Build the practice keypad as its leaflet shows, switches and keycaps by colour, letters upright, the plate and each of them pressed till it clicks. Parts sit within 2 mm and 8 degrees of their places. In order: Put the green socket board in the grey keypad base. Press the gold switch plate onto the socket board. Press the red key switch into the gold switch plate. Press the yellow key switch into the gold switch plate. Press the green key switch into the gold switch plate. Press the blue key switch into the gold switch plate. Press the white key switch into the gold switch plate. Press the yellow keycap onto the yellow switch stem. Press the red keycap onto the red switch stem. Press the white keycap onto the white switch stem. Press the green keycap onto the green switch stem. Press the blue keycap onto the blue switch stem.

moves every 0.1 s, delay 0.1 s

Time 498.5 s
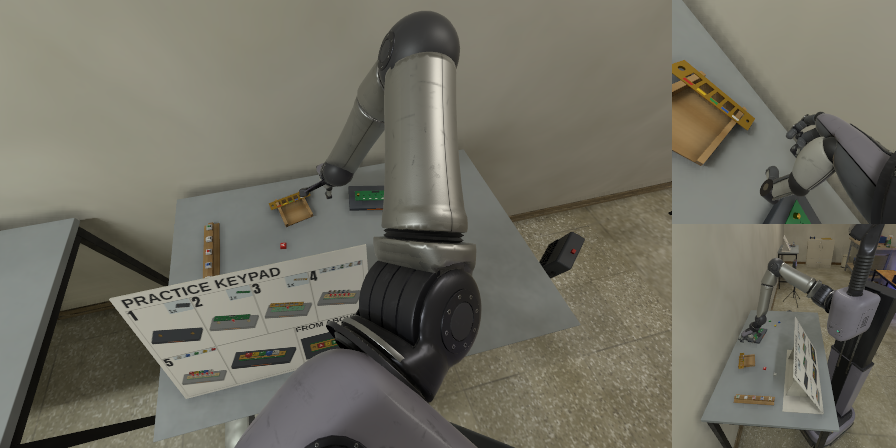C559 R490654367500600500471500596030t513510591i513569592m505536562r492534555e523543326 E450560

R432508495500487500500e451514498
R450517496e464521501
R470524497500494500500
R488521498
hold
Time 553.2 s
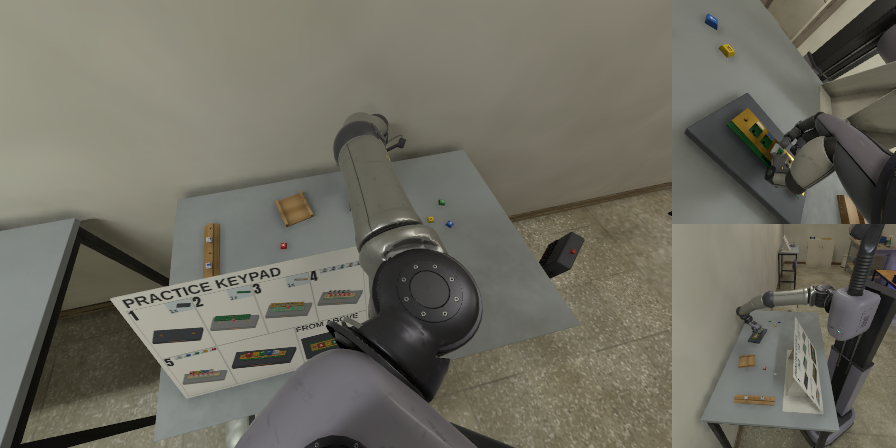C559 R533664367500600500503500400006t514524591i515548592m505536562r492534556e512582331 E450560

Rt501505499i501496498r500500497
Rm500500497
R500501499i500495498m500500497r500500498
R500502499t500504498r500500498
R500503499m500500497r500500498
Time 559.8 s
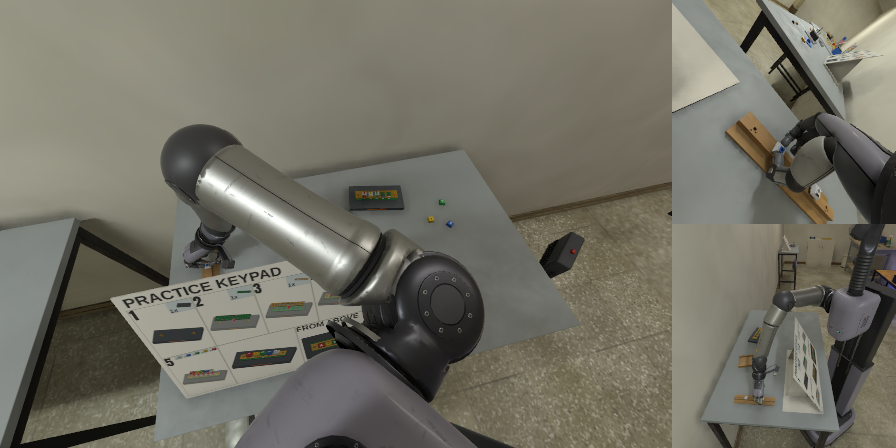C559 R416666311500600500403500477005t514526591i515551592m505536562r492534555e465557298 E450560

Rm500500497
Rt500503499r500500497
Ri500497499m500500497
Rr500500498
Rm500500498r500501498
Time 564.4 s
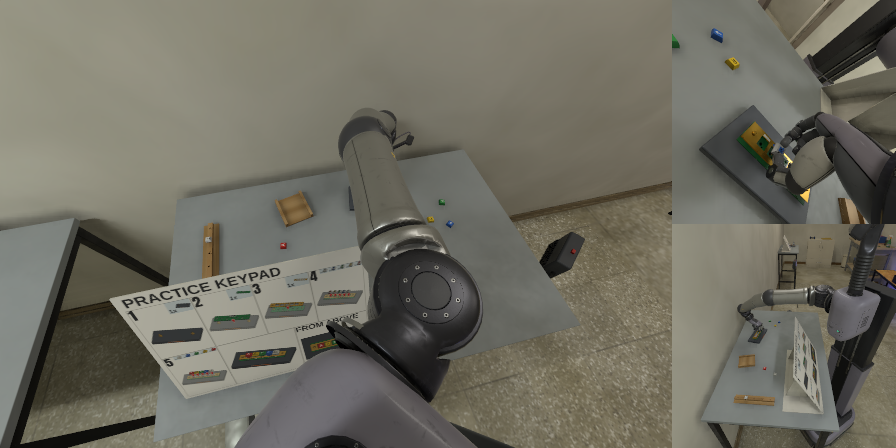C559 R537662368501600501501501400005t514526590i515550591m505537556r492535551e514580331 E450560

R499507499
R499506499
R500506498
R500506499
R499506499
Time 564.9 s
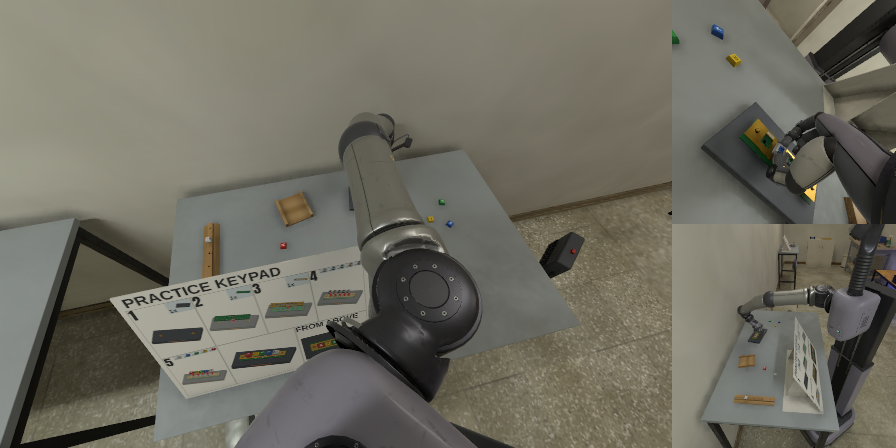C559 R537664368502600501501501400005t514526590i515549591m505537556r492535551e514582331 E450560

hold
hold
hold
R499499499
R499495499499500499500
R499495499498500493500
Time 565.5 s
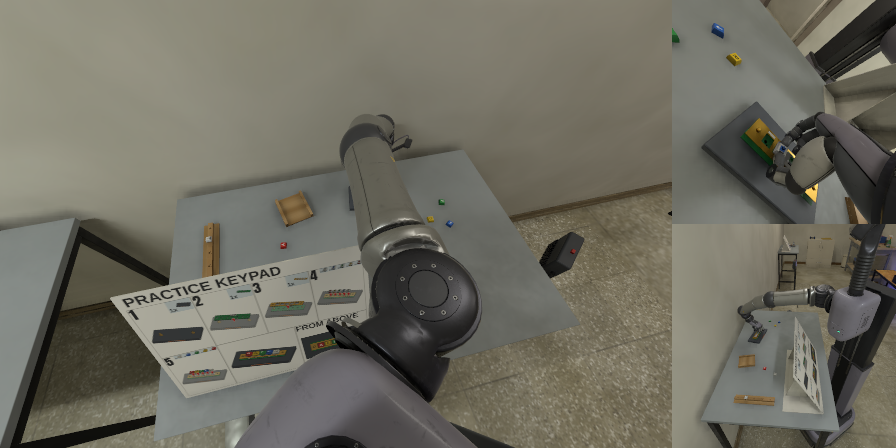C559 R537665368502600501501501400005t514526589i515549590m505537556r492535551e514583331 E450560

R499496499498500487500
R500499499498500487500
R500502499
R500504499
R501505498
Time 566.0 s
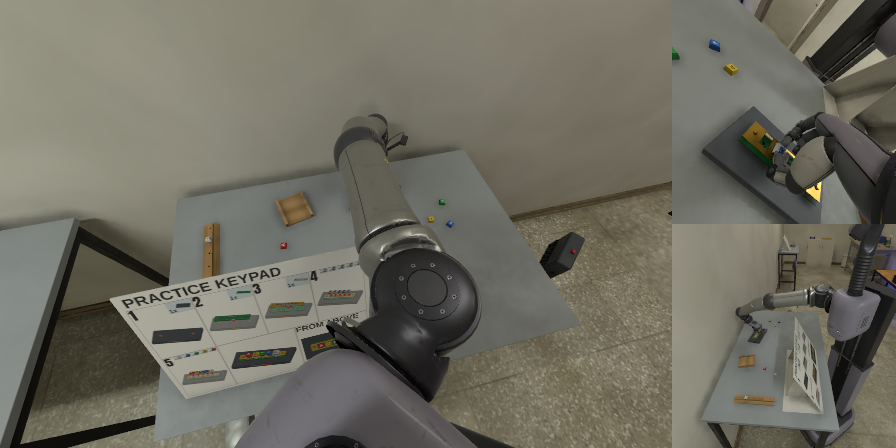C559 R538664368514599499501499400005t514526590i515549591m505537556r492535551e512585330 E450560

R500504499
R500505499
R500505499
hold
hold
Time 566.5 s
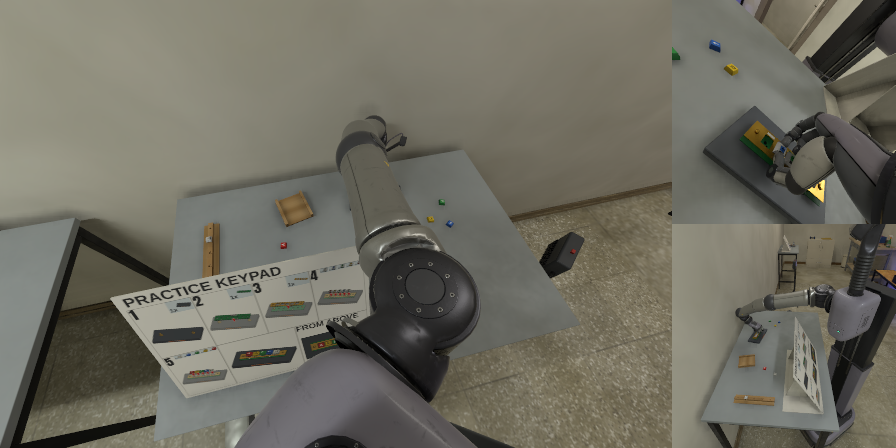C559 R538665368515599499501499400004t514526589i515549591m505537556r492535551e513587331 E450560

hold
R500499499
R500494499
R500493499498500506500
R500494499497500511500
R500497499497500511500
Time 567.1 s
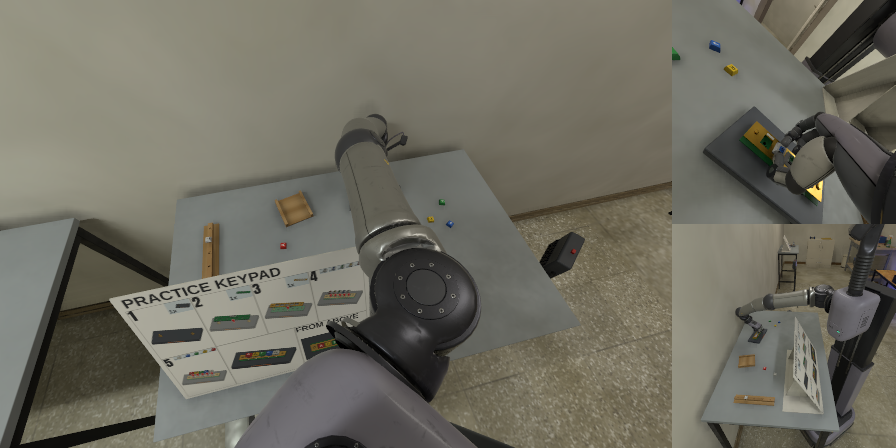C560 R538664368512599498501498400005t514526590i515550591m505537556r492535551e513585330 E450560

R501501498
R500504498499500503500
R500505498
R499505499
R500505499
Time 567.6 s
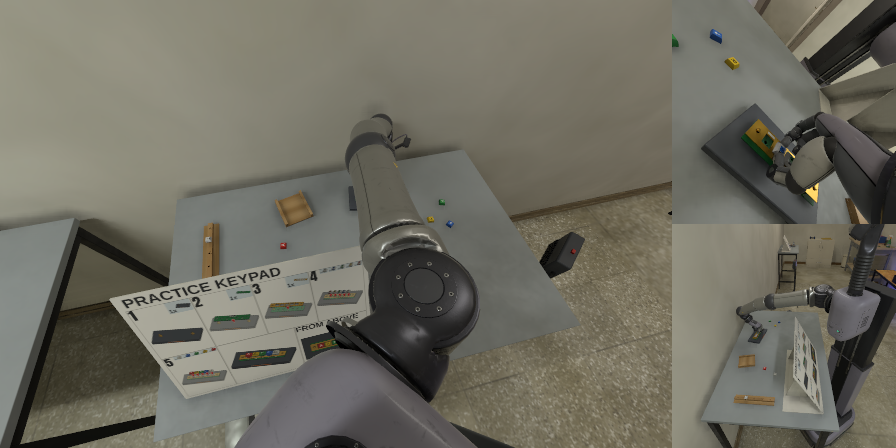C559 R537665368504600495501495400004t514527590i515549591m505537556r492535551e517587330 E450560

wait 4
R500503499t500501501i500498500
R500502499t500500501i500499500
R500501499t500498500i500501500
R500500499t500496501i500503500
Rt500496500i500504500
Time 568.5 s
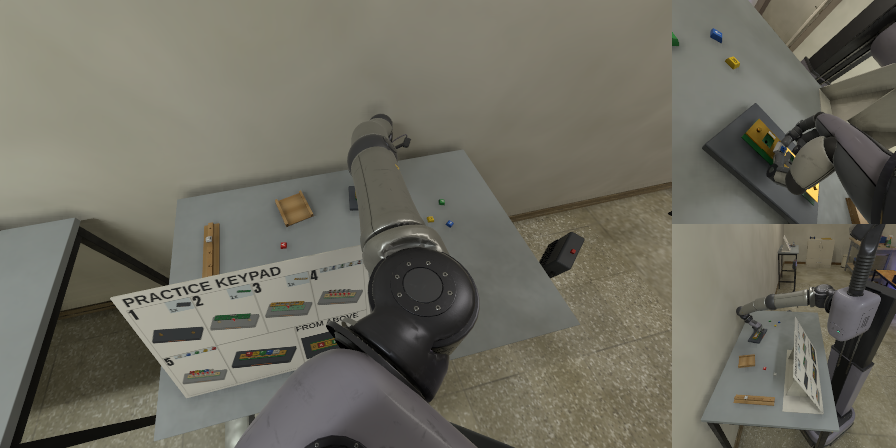C559 R537665368504600495501495400004t514527589i515550591m505537556r492535551e518588331 E450560

Rt500496501
hold
Rt500497501i499502501
hold
Rt500497501
R499499498502500502500t501502502i500497501m500499507r500499505
R498497497504499504500
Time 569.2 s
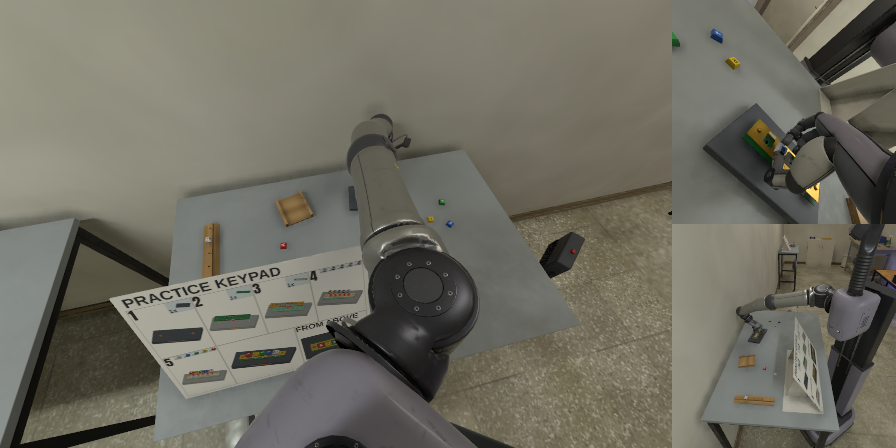C559 R537665368504600495501495400011t514522589i515554590m505537556r492535551e518588330 E450560

R498496496505499504500i501496501m500500505
R499496496504499503500t500504500i500496500
Rt500504500i501495500
Rt500504500i500495500
Rt500500499i500499499
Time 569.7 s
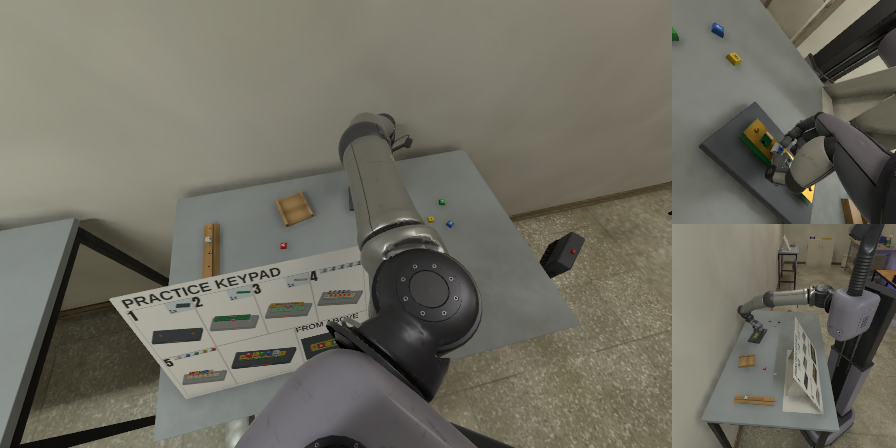C559 R537664367500600500502500400005t515525591i515549592m505537562r492534555e514582331 E450560

R500499499t500503498i500497498m500500499r500500498
Ri501497497m500500497
Rt501505498i501496498r500500497
Rm500500497
R500500499m500500497r500500498
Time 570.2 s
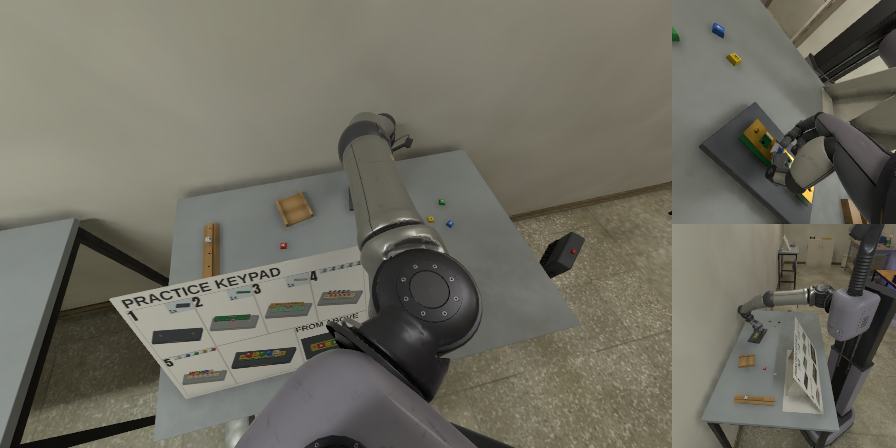C559 R537664367500600500502500400005t515525591i515549592m505537560r492534553e514582331 E450560

R500501499t500505498r500500498
R500503499m500500497r500500498
R500503499
R500504499r500501498
R500504499
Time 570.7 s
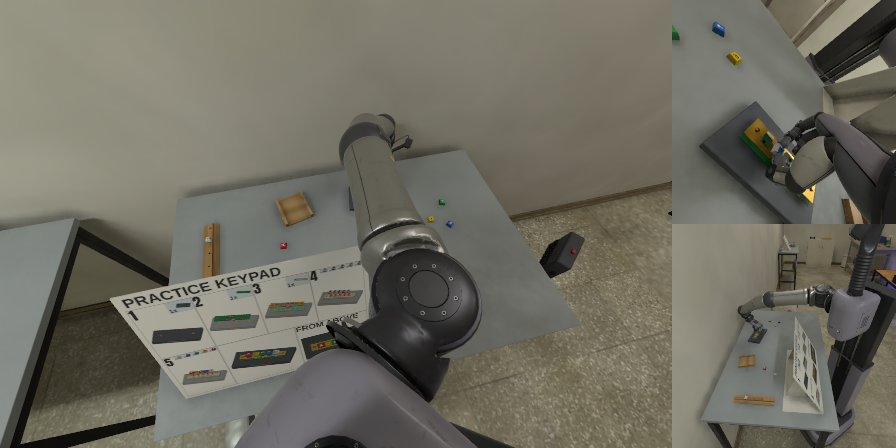C559 R537664368500600500502500400005t515526591i516548592m505537556r492534550e514583331 E450560

hold
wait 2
R500502499t500502499i500498499
R500501499t500500501i500499500
R500500499t500498500i500501500
Rt500497500i500503500
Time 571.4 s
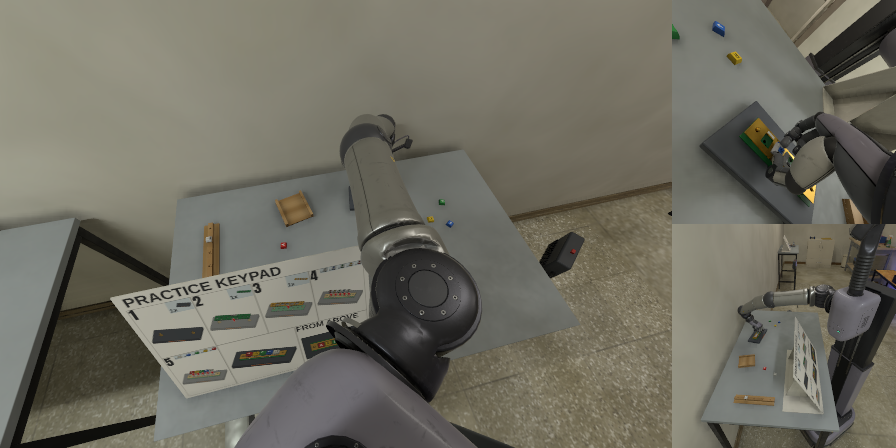C559 R537665368500600500502500400005t515526590i516549591m505537555r492535549e515583331 E450560

R500499499t500495500i500505500
Rt500491501i499511501m500500502r500500502
R499497499t499490501i498512501m500500504r500499504
R499495499m500500505r500499505
R499485498t499497500i499503500m500500505
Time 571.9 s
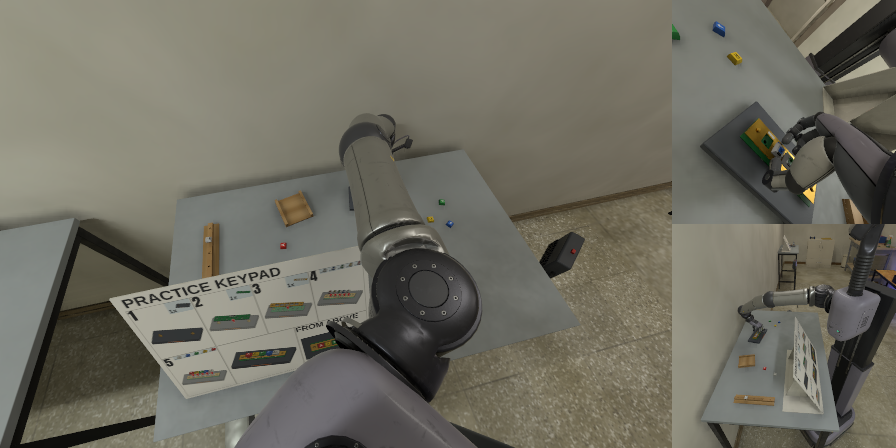C559 R537664367500600500502500400017t514518590i515558591m505537557r492534551e514583331 E450560

R496475497500501500500t500503500i500499500r500500503
R480471493500506500500
R462474487500512500500
R444482482500517500500e469468493
R434490480500520500500e468472490
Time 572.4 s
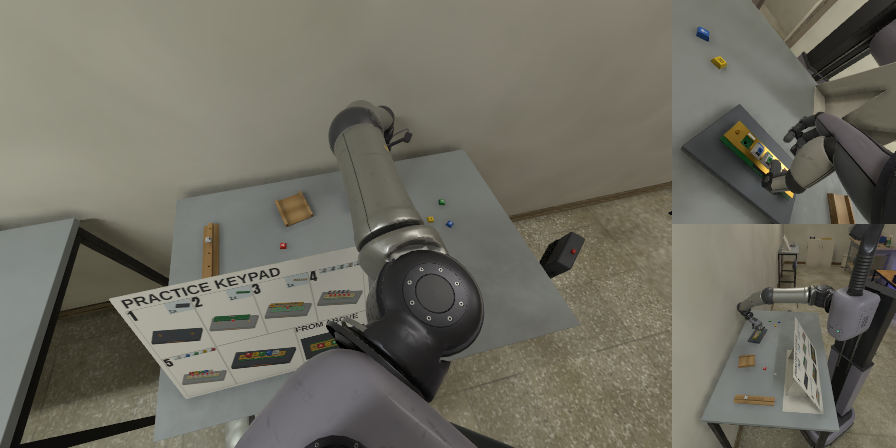C559 R532657366500600501497501400018t514518591i514560591m505537562r492534555e508574331 E450560

R430496478499522500500e471477489
R429498478499523500500e470480486
R429499477499523500500
R429499478500522500500
R429499477500522500500
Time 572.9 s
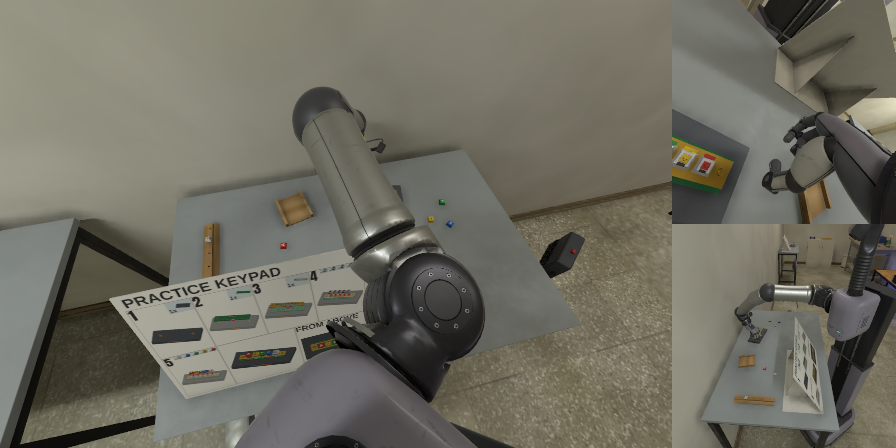C559 R505654358500600500468500405017t514518591i514560591m505537562r492534555e496564326 E450560

R429499477500522500500
R429499477500522501500
R429499478500522501500
R429499478500522501500
R429499478500523500500
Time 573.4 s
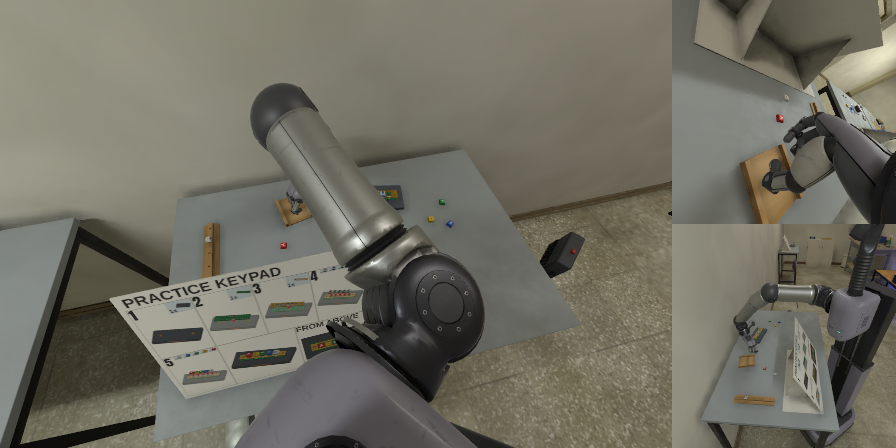C559 R477654349500600501441501420017t514518591i514560591m505537562r492534555e484558318 E450560

R429499478500523500500e478492479
R429499477500523500500
R429499477500522501500
R429498477500522501500
R429498477500522501500
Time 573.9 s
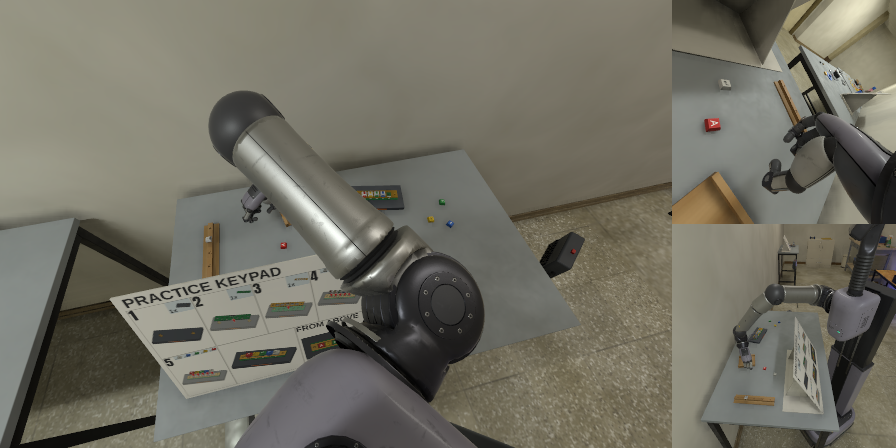C559 R448655341501600500419501442017t514518591i514560591m505537562r492534555e475556309 E450560

R429499477500522501500
R430501478500522501500
R434505479500521500500
R449513483501516500500
R467520488501510500500
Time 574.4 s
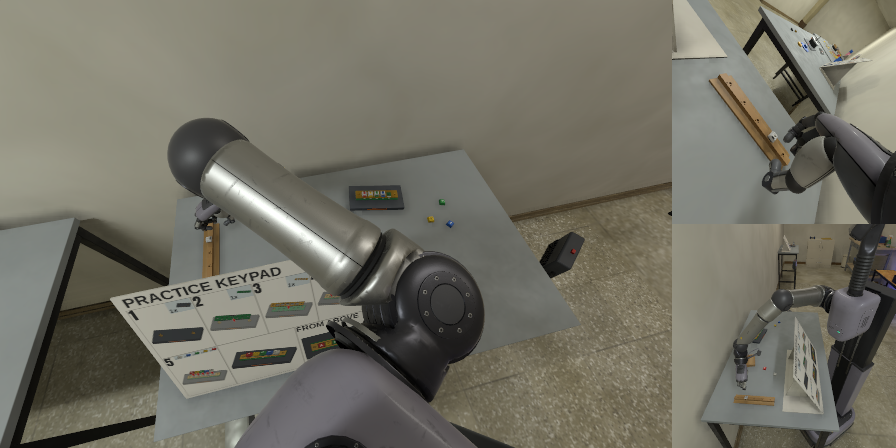C559 R420655333500600500405500469017t514518591i514560591m505537562r492534555e466557299 E450560

R485518494501505501500
hold
R499504499
hold
hold
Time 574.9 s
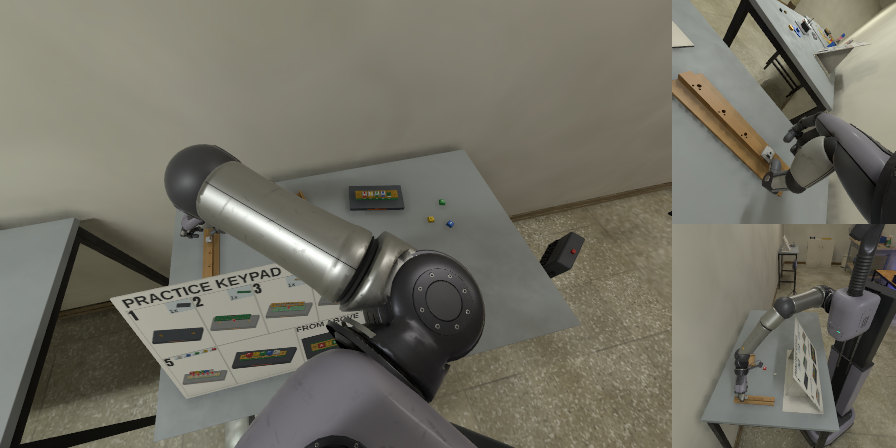C559 R412661330500600500402500478017t514518591i514560591m505537562r492534555e463563296 E450560

hold
R500505499t500504500i500496500
R499511499
R499515499
R499514499500501500500t500499500i500499500
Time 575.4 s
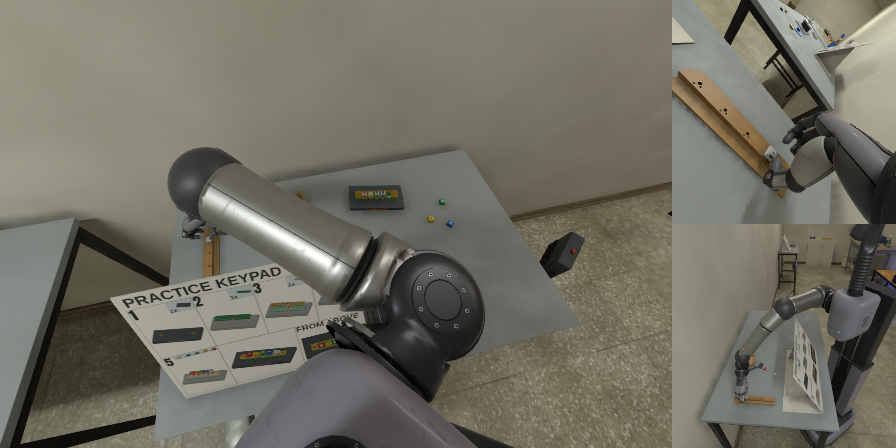C559 R411663330500600500402500478013t514521591i514557591m505537562r492534555e463565297 E450560

R500509499t501502499i501496499m500500499r500500499
Rt500499500i500499500m500500501r499500500
R501501499500500500500t501503499i501496499m500500499r500500499
Rt500501500i499502501m500500501r500500501
Rt500501500
hold
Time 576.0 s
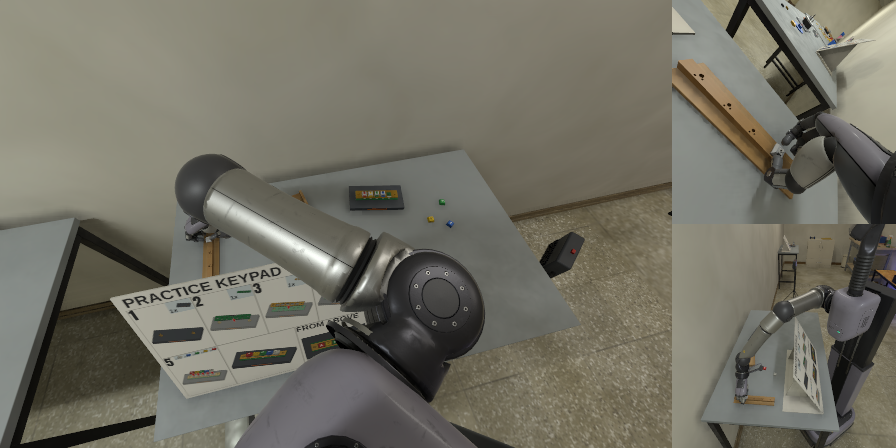C559 R411666330500600500402500479009t514523590i515554591m505537562r492534555e463568297 E450560

Ri500501500
Rt500504500i500495500
Ri501495500
Ri501495500
Rt501502500i501495500
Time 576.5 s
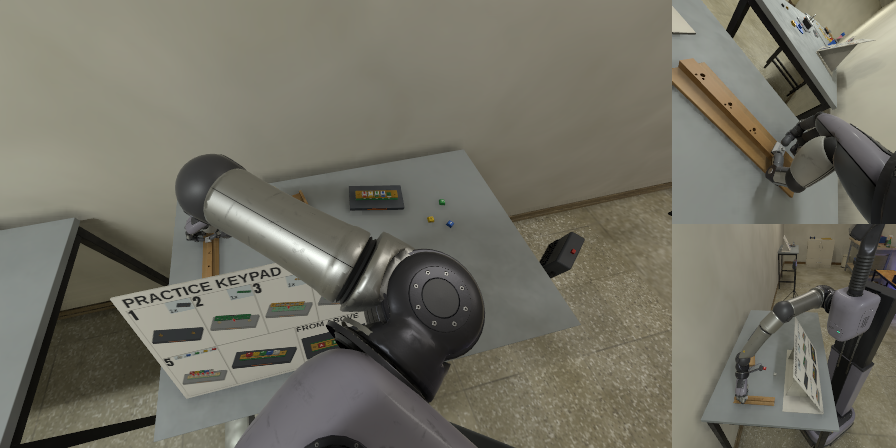C559 R411666330500600500402500479005t514526590i515552592m505537562r492534556e463568297 E450560

Rt500502500i500495500
Rt500498499i500499499
Rt500501499i500498498m500500498r500500498
Rt500501498m500500497
Rt501504499i501497499r500500497
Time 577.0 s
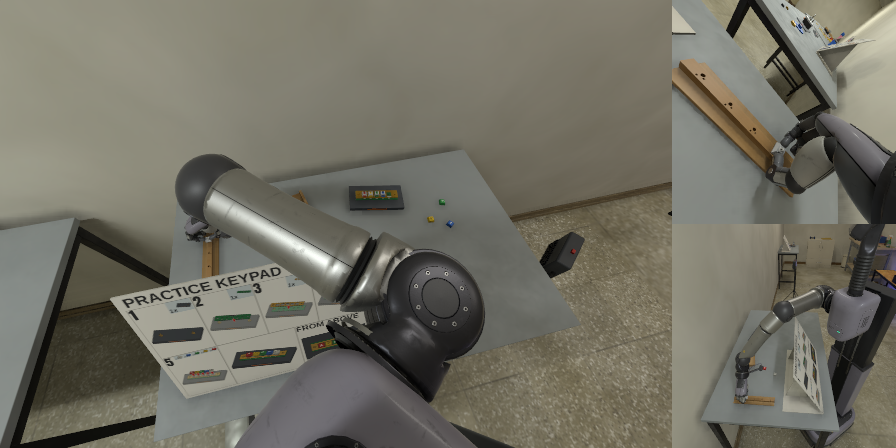C559 R411666330500600500402500479005t514526590i515550591m506537562r492534555e463568297 E450560

Rm500500497
Rm500500497r500500498
Ri500497499r500500498
Rm500500498r500500498
Rr500501498
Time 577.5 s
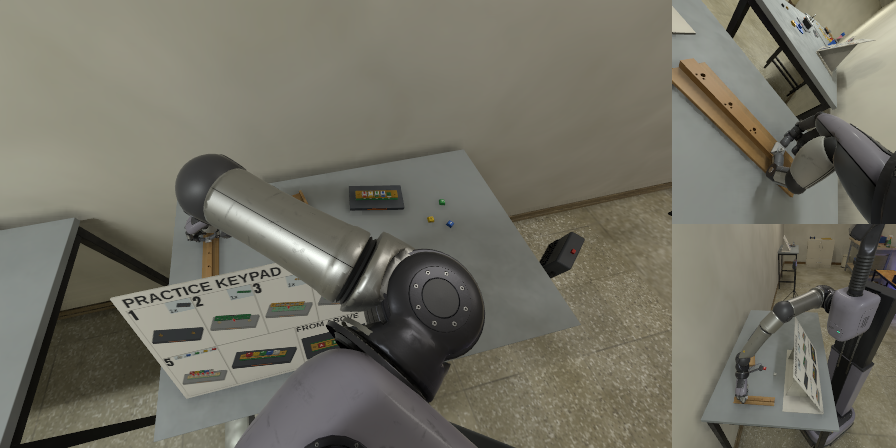C559 R411666330500600500402500479004t515526590i515549592m506537557r492534552e463568297 E450560

hold
R500498499
R500495499
R500486499
R501473499
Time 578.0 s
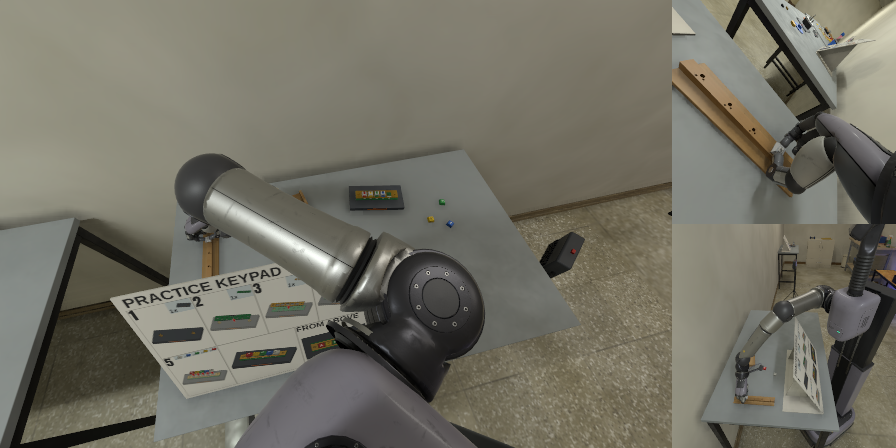C559 R411666330500600500402500479004t515526591i515549592m506537556r492535550e463568297 E450560

R513466503500496500500
R533469508500490500500
R553478514500484500500e518472518
R566488518500480500500e521481525
R572494520499478500500
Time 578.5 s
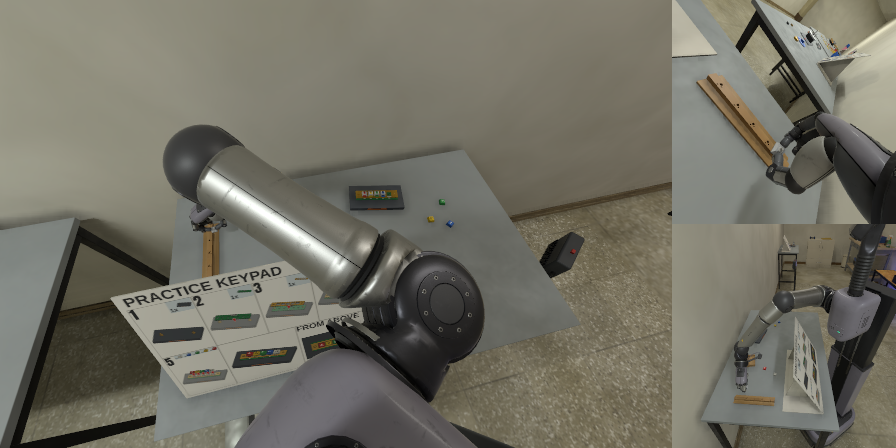C559 R422655333500600501405500468004t515526591i515549592m506537556r492535550e466558298 E450560

R574498520499478500500
R574499520500478500500
R575499520500478499500
R574499519500477499500
R574500519500477499500
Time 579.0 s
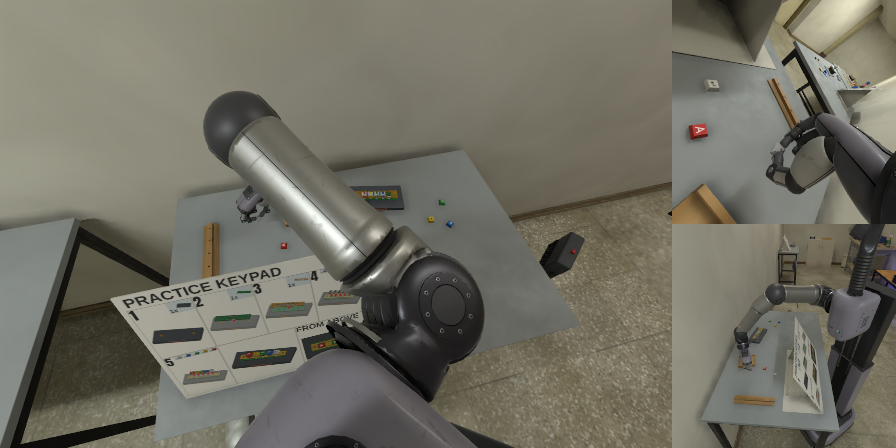C559 R451655342500600500419500441004t515526591i515549592m506537556r492535550e475555309 E450560

R574500519500478499500
R574499520500478500500
R574499520500478500500
R574499520500478499500e530512523
R574499520500478499500
